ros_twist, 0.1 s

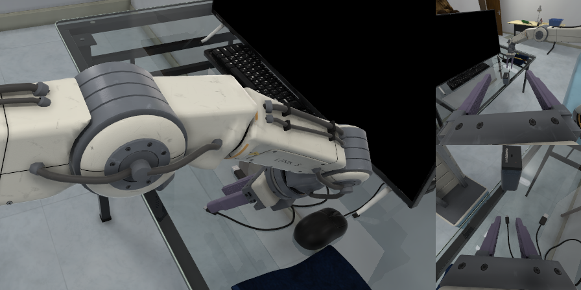R 804 -71 45, -31 56 -77, 88 48 0, 33. L 505 271 386, 62 -71 -34, -74 -67 5, 80. Camera 529 -484 601, 39 64 -67, 88 -46 8

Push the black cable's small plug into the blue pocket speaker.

right_twist: {linear: {x: -0.019, y: 0.010, z: -0.049}, angular: {x: 0.00, y: 0.00, z: 0.00}}
right_gripper: {position: 0.033}
left_twist: {linear: {x: 0.000, y: 0.000, z: 0.000}, angular: {x: 0.00, y: 0.00, z: 0.00}}
left_gripper: {position: 0.080}
